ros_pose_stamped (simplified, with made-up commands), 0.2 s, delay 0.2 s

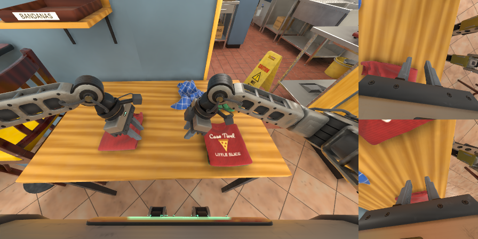R 359 -31 131, 0 34 -94, -100 0 0, 32. L 355 153 131, 0 -34 -94, -100 0 0, 32. Base. Head 0 52. Camera 115 0 516, 62 0 -79, 0 -100 0
right_pose: {position: {x: 0.3590, y: -0.0310, z: 0.1309}, orientation: {x: -0.697, y: 0.696, z: 0.124, w: 0.121}}
right_gripper: {position: 0.0320}
left_pose: {position: {x: 0.3550, y: 0.1528, z: 0.1308}, orientation: {x: 0.695, y: -0.698, z: 0.122, w: 0.120}}
left_gripper: {position: 0.0321}
base: {forward: 0.0000, left: 0.0000, turn_left: 0.000}
head: {pan: 0.001, tilt: 0.906}

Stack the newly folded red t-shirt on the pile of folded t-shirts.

right_pose: {position: {x: 0.3558, y: 0.0513, z: 0.1288}, orientation: {x: -0.698, y: 0.695, z: 0.117, w: 0.126}}
left_pose: {position: {x: 0.3506, y: 0.2162, z: 0.1270}, orientation: {x: 0.697, y: -0.696, z: 0.129, w: 0.113}}
head: {pan: 0.002, tilt: 0.907}
